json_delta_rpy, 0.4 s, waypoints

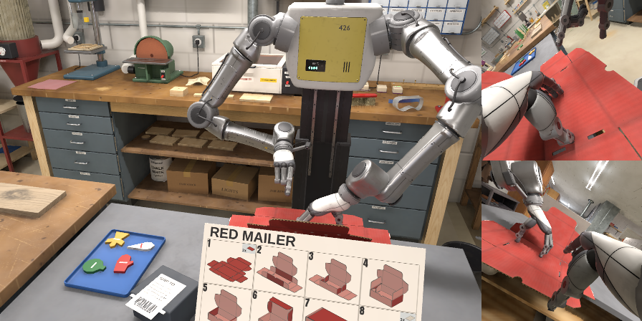R 406 -89 912, 49 12 -86, 87 4 50, 73, tips 9 -10 133, 17 111 135, 7 47 82, -11 44 73. L 530 24 857, 0 -1 -100, -9 100 -1, 86, tips 10 1 133, 25 -101 136, 7 -101 134, -12 -102 131. Base. Camera 1538 18 1568, -88 -21 -43, -23 97 -1

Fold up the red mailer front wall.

{"right": {"position": {"x": -1.3, "y": 1.3, "z": -12.0}, "rotation": {"roll": 0.0, "pitch": 0.1, "yaw": 0.0}, "grip": 0.53, "thumb": {"thumb_x": 0.6, "thumb_y": 10.6, "thumb_z": 2.1}, "index": {"index_x": -0.4, "index_y": -8.8, "index_z": 1.9}, "middle": {"middle_x": -0.2, "middle_y": -0.2, "middle_z": -2.6}, "ring": {"ring_x": -0.3, "ring_y": -0.2, "ring_z": -2.6}}, "left": {"position": {"x": 0.2, "y": 1.0, "z": -7.7}, "rotation": {"roll": -0.3, "pitch": -0.4, "yaw": -0.6}, "grip": 0.80, "thumb": {"thumb_x": 0.2, "thumb_y": -2.7, "thumb_z": 0.5}, "index": {"index_x": 0.0, "index_y": 0.7, "index_z": 0.4}, "middle": {"middle_x": 0.0, "middle_y": 0.1, "middle_z": 0.8}, "ring": {"ring_x": 0.0, "ring_y": 0.1, "ring_z": 0.0}}, "base": {"forward": 0.2, "left": 0.1, "turn_left": 0.0}}
